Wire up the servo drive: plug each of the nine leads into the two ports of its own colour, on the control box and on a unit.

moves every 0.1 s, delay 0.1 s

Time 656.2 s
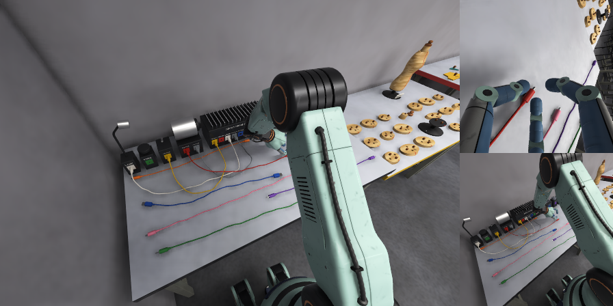C548 R565649397570566528562462431025t500481647i520511647m483509647e531544323

R500500499e498494507
R500499500e499495505
Re499497503
hold
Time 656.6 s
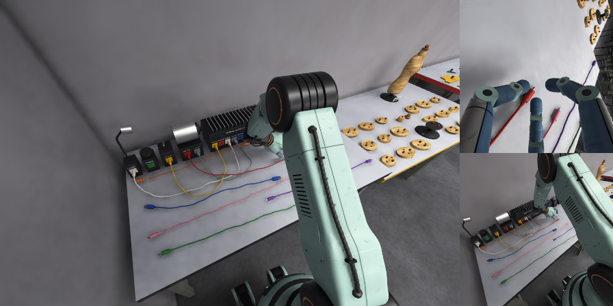C549 R567654395570566528562462431025t500481647i520511647m483509647e533545323

R500499499
hold
hold
hold
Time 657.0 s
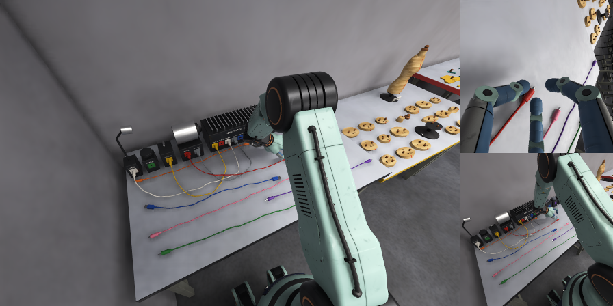C549 R567654395570566528562463432025t500481647i520511647m483509647e533546323

R500500500
R501501498
R502502495500499500500
R502502493
R503503492500498499500
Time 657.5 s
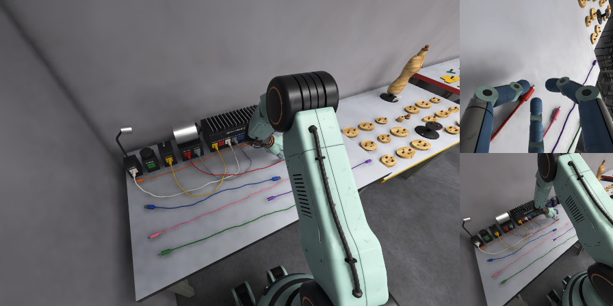C549 R568655393570566529563463432025t500481647i520511647m483509647e533545323

R503505492
R503507493500498500500
R502509495500498500500
R502510497
